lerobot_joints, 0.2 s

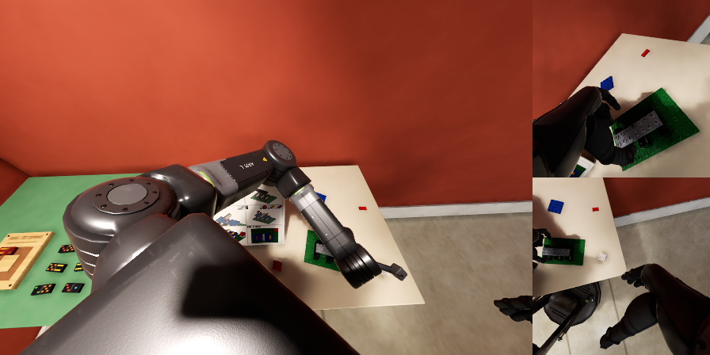R joints 66 79 -66 111 -81 82 -144, 333 -330 299, -57 29 -77, 81 8 -58, 96, tips 15 -12 123, 21 106 124, 4 106 125, -13 107 122, -28 104 102. L joints 65 6 -108 104 32 -102 130, 344 -20 105, 0 0 -100, -91 -41 0, 44, tips 15 -7 121, 15 -88 121, 7 -44 74, -10 -40 66, -22 -39 59. Torso joints 398. Base. Head 40 52. Camera 49 45 723, 47 40 -79, 64 -77 0
{"right_j1.pos": 66.1, "right_j2.pos": 79.4, "right_j3.pos": -65.7, "right_j4.pos": 110.6, "right_j5.pos": -80.7, "right_j6.pos": 82.3, "right_j7.pos": -143.7, "right_grip.pos": 100, "right_thumb_x.pos": 14.9, "right_thumb_y.pos": -12.0, "right_thumb_z.pos": 123.1, "right_index_x.pos": 21.1, "right_index_y.pos": 105.7, "right_index_z.pos": 124.2, "right_middle_x.pos": 4.0, "right_middle_y.pos": 106.3, "right_middle_z.pos": 125.3, "right_ring_x.pos": -12.5, "right_ring_y.pos": 106.7, "right_ring_z.pos": 121.6, "right_little_x.pos": -28.2, "right_little_y.pos": 104.4, "right_little_z.pos": 102.2, "left_j1.pos": 64.9, "left_j2.pos": 6.2, "left_j3.pos": -108.4, "left_j4.pos": 104.4, "left_j5.pos": 31.7, "left_j6.pos": -102.0, "left_j7.pos": 130.1, "left_grip.pos": 46, "left_thumb_x.pos": 14.9, "left_thumb_y.pos": -6.6, "left_thumb_z.pos": 120.7, "left_index_x.pos": 14.9, "left_index_y.pos": -87.6, "left_index_z.pos": 120.9, "left_middle_x.pos": 6.5, "left_middle_y.pos": -43.8, "left_middle_z.pos": 74.1, "left_ring_x.pos": -10.0, "left_ring_y.pos": -40.2, "left_ring_z.pos": 66.0, "left_little_x.pos": -21.7, "left_little_y.pos": -39.3, "left_little_z.pos": 59.2, "t1.pos": 398.4, "forward.pos": 0.0, "left.pos": 0.0, "turn_left.pos": 0.0, "pan.pos": 39.9, "tilt.pos": 52.0}

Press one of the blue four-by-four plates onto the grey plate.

{"right_j1.pos": 66.1, "right_j2.pos": 79.4, "right_j3.pos": -65.7, "right_j4.pos": 110.6, "right_j5.pos": -80.8, "right_j6.pos": 82.3, "right_j7.pos": -143.7, "right_grip.pos": 100, "right_thumb_x.pos": 14.9, "right_thumb_y.pos": -12.0, "right_thumb_z.pos": 123.1, "right_index_x.pos": 21.1, "right_index_y.pos": 105.6, "right_index_z.pos": 124.3, "right_middle_x.pos": 3.9, "right_middle_y.pos": 106.3, "right_middle_z.pos": 125.3, "right_ring_x.pos": -12.6, "right_ring_y.pos": 106.7, "right_ring_z.pos": 121.6, "right_little_x.pos": -28.2, "right_little_y.pos": 104.3, "right_little_z.pos": 102.2, "left_j1.pos": 64.9, "left_j2.pos": 6.2, "left_j3.pos": -108.4, "left_j4.pos": 104.3, "left_j5.pos": 31.7, "left_j6.pos": -102.0, "left_j7.pos": 130.1, "left_grip.pos": 46, "left_thumb_x.pos": 14.6, "left_thumb_y.pos": -5.8, "left_thumb_z.pos": 120.5, "left_index_x.pos": 14.8, "left_index_y.pos": -88.0, "left_index_z.pos": 120.9, "left_middle_x.pos": 6.1, "left_middle_y.pos": -43.5, "left_middle_z.pos": 73.5, "left_ring_x.pos": -10.0, "left_ring_y.pos": -40.3, "left_ring_z.pos": 66.1, "left_little_x.pos": -21.6, "left_little_y.pos": -39.2, "left_little_z.pos": 59.3, "t1.pos": 398.4, "forward.pos": -0.1, "left.pos": 0.1, "turn_left.pos": 0.0, "pan.pos": 39.9, "tilt.pos": 52.1}
